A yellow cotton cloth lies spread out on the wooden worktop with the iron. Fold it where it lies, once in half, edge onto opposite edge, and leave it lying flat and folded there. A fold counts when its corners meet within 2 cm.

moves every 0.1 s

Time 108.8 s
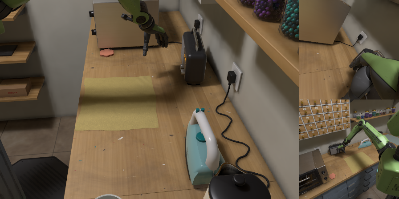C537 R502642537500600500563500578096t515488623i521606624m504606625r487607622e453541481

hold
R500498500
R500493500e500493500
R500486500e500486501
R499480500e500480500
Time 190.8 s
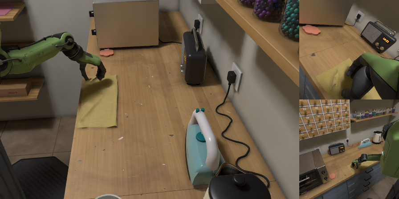C537 R435664515494600504590504544036t515521625i521572625m504572625r488573621e379605438

R489507493492500504500
R492509497494501504500
R495510501497501503500
R496510505500500502500
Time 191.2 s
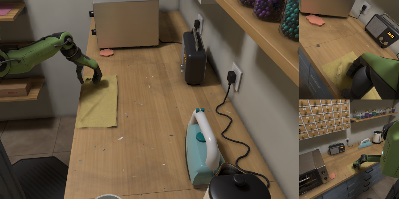C537 R431667512488599495589513543036t515521625i521572625m504572625r488573621e377606441

R496506508
R496502509500499501500
R495500510501499501500
R495500512502499501500
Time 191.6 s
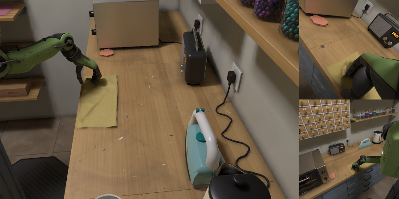C537 R429669516486599496588514545036t515521625i521572625m504572625r488573621e375608444

R495500512502499501500
R495500512502499501500
R494500511
R495500510502500501500
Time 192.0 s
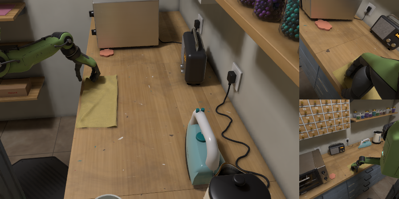C537 R427669521485599499588514546036t515521625i521572625m504572625r488573621e372610449

R497500506
hold
hold
hold
R496499502500499500500
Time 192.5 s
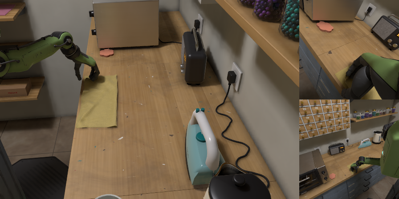C537 R426669523484599500588514546036t515521625i521572625m504572625r488573621e372610450

R493499505500498500500
R492500506501498501500
R492500506501498500500
R492500506501498500500
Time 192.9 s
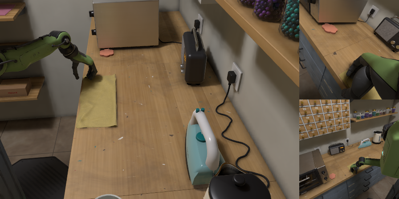C537 R423669525484599500586514549036t515521625i521572625m504572625r488573621e369611451

R493500506501498500500
R496500504
hold
hold
hold
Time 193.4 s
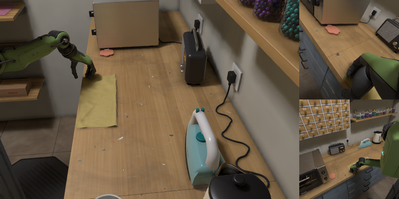C537 R421669526483599501585514551036t515521625i521572625m504572625r488573621e367611452

R497499503500499501500
R495499505
R495499506501499501500
R495500507
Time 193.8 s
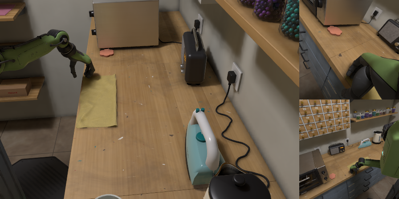C537 R420669528482598501584515552036t515521625i521572625m504572625r488573621e366612454

R495500507501499500500
R495499506501499500500
R496497506501499500500
R497493505501500500500
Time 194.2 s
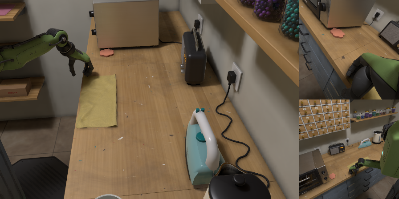C537 R418668531482598503583514553036t515521625i521572625m504572625r488573621e364612456

R501487501
R507483497500501498500
R515483493499502497500
R520486491498502496500
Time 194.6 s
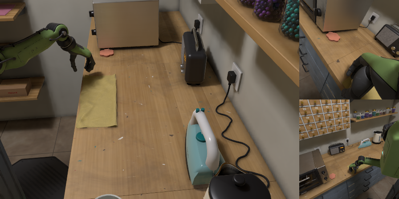C537 R422661529485599503585512552036t515521625i521572625m504572625r488573621e367612454

R519491491498501496500
R515495492498500496500
R509498495
hold
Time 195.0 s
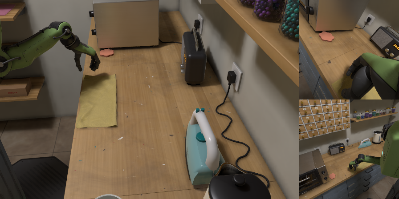C537 R428659527489599501585509551036t515521625i521572625m504572625r488573621e373611451

hold
hold
R496503493497499500500
R493506486495497501500
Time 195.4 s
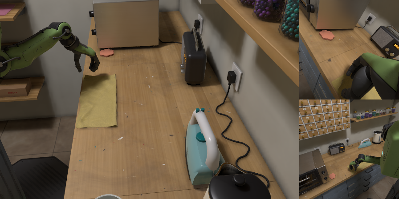C537 R427660524489599498585511552036t515521625i521572625m504572625r488573621e373611450

R491511482494497501500
R492515483494497502500
R494518489496498502500
R496517497498499502500
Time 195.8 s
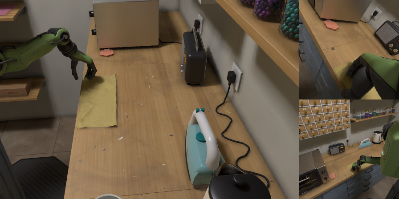C537 R424666518486599491583517554036t515521625i521572625m504572625r488573621e371609447

R496511504
R496504508501499501500
R495501510502499501500
R495501510502500501500
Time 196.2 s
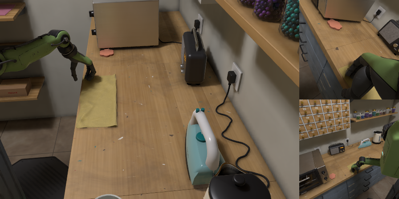C537 R422669522485598492582517555036t515521625i521572625m504572625r488573621e369611450

R495500509502500501500
R496500507502500501500
R498502505
R499504502
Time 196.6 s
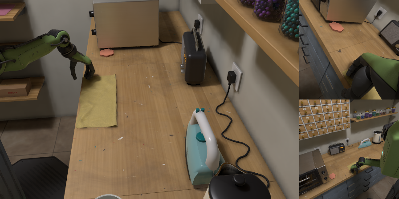C537 R420669524484598494581517555036t515521625i521572625m504572625r488573621e367611452

hold
hold
Ri500501500
hold
hold
Rm500501500
hold
hold
Ri501501500
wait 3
R500501501
hold
Rm500501501
Ri500502501
Ri499502501
hold
hold
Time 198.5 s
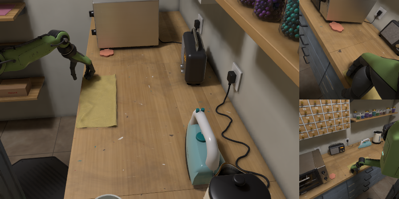C537 R421669524484599494581517556036t515521625i521572626m504572625r488573621e367611453

Ri500502500
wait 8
Ri501501500
hold
hold
Rm500502500
hold
R499499500
R500496500i500501500
R500491501
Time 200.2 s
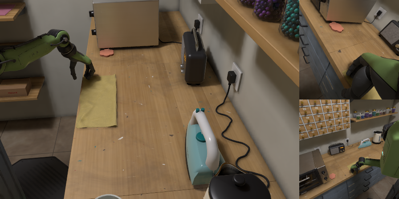C537 R421668524484598494582517555037t515521625i522573625m504574625r488573621e367611452

R501486501500500499500i499499500m500499500
R505481500501501498500
R510479499501502497500
R518482498501502496500
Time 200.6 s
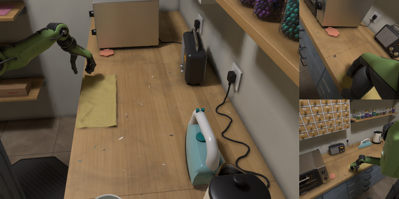C537 R424660524487599495583513554036t515521625i521572625m504573625r488573621e369611451

R523488497500502495500
R516494498
R506498499
hold
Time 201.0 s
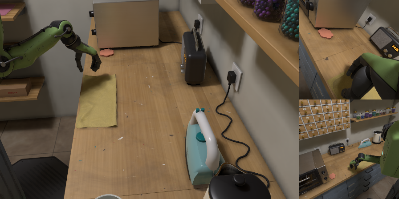C537 R429658523491599495584511553036t515521625i521572625m504573625r488573621e375610449

hold
hold
hold
R494507499499500502500
